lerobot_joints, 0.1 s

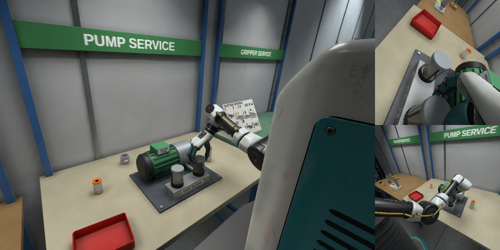R joints 38 27 66 59 -100 -77, 521 -347 135, 1 0 -100, 27 96 0, 49, tips 18 14 124, 24 77 125, 6 78 125, -10 42 56, -22 42 51. Torso joints 453. Base. Camera 8 216 593, 69 -64 -35, -67 -74 4
{"j1.pos": 37.9, "j2.pos": 26.9, "j3.pos": 65.9, "j4.pos": 59.2, "j5.pos": -99.6, "j6.pos": -77.0, "grip.pos": 51, "thumb_x.pos": 18.0, "thumb_y.pos": 13.9, "thumb_z.pos": 124.3, "index_x.pos": 23.8, "index_y.pos": 77.3, "index_z.pos": 125.3, "middle_x.pos": 6.1, "middle_y.pos": 77.7, "middle_z.pos": 125.2, "ring_x.pos": -10.3, "ring_y.pos": 42.2, "ring_z.pos": 56.1, "little_x.pos": -22.1, "little_y.pos": 41.8, "little_z.pos": 50.9, "t1.pos": 452.9, "forward.pos": 0.0, "left.pos": 0.0, "turn_left.pos": 0.0}

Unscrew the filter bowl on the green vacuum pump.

{"j1.pos": 49.4, "j2.pos": 23.3, "j3.pos": 46.9, "j4.pos": 51.6, "j5.pos": -107.8, "j6.pos": -99.5, "grip.pos": 35, "thumb_x.pos": 15.7, "thumb_y.pos": 45.2, "thumb_z.pos": 116.4, "index_x.pos": 21.6, "index_y.pos": 58.6, "index_z.pos": 121.5, "middle_x.pos": 6.2, "middle_y.pos": 60.7, "middle_z.pos": 120.0, "ring_x.pos": -10.6, "ring_y.pos": 42.5, "ring_z.pos": 55.8, "little_x.pos": -21.9, "little_y.pos": 41.8, "little_z.pos": 50.6, "t1.pos": 452.8, "forward.pos": 0.1, "left.pos": -0.3, "turn_left.pos": 0.0}
